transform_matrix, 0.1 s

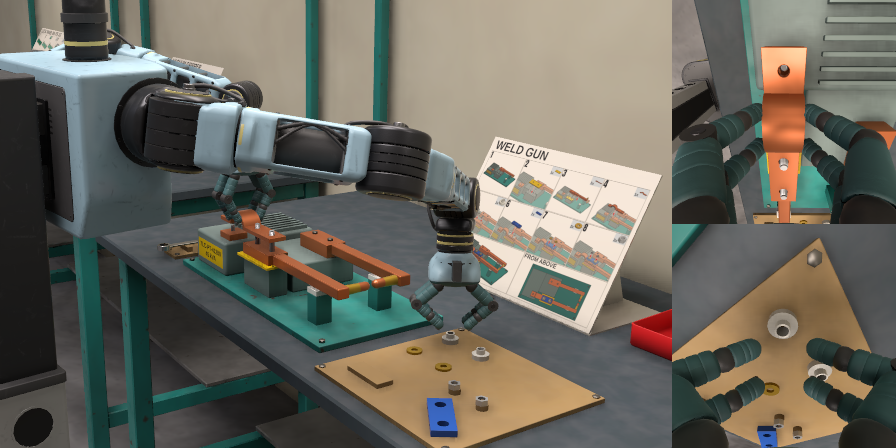R 521 -301 23, -11 -13 -99, 75 -66 0, 32, tips 19 -24 109, 19 24 109, -19 24 109, -19 -24 109. L 442 187 131, -1 -3 -100, 99 -11 0, 29, tips 19 22 130, 19 -23 131, -19 -23 131, -19 22 131. Base. Camera -527 -1288 611, 61 75 -27, 78 -63 1
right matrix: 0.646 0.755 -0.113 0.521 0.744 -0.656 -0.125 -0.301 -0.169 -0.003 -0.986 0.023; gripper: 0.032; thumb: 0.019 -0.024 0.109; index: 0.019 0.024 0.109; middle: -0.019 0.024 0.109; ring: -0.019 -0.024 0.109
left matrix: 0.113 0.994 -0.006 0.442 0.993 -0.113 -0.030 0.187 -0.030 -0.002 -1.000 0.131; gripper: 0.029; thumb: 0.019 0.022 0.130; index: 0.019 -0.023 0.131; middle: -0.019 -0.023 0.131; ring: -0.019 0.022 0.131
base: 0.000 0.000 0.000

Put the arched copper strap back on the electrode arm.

right matrix: 0.646 0.755 -0.113 0.520 0.744 -0.656 -0.125 -0.302 -0.168 -0.003 -0.986 0.023; thumb: 0.019 -0.025 0.109
left matrix: 0.113 0.994 -0.005 0.442 0.993 -0.113 -0.035 0.187 -0.035 -0.001 -0.999 0.115; gripper: 0.014; thumb: 0.019 0.001 0.122; index: 0.019 0.011 0.114; middle: -0.019 0.011 0.114; ring: -0.019 -0.011 0.114
